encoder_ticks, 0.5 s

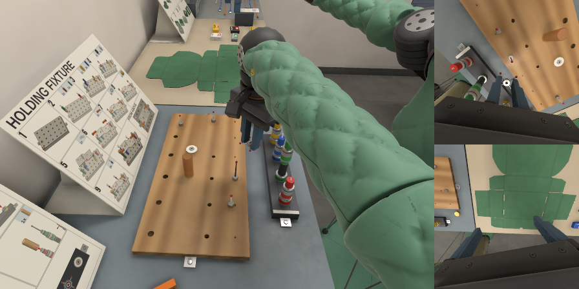R joints 54 90 -26 115 -78 115 -152, 528 -612 273, 0 0 -100, 0 -100 0, 110. L joints 98 23 -90 113 97 -89 118, 620 -89 116, 1 0 -100, 46 -89 1, 21. Torso joints 579. Base. Camera 798 336 516, -17 -72 -67, -98 22 1
2660,3070,1754,3354,1162,3356,314,110,3165,2305,1024,3337,3155,1030,3391,21,579,0,0,2048

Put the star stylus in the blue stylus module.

2660,3068,1754,3354,1161,3358,315,110,3173,2266,1041,3421,3173,1030,3535,0,579,0,0,2048
